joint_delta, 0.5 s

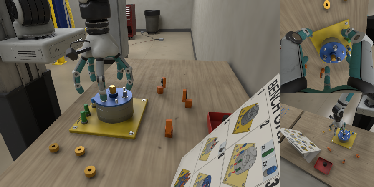R joints 31 14 126 1 40 -138, 414 -209 159, 0 1 -100, -29 96 1, 128, tips 0 -73 147, 68 -22 147, 42 58 147, -42 58 146, -68 -22 147. Torso joints 755. Base. Camera 626 -697 392, -19 87 -46, 98 20 -4

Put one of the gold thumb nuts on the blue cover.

R568553423495524566465t500514500i480507500m487483500r513482500l520506500
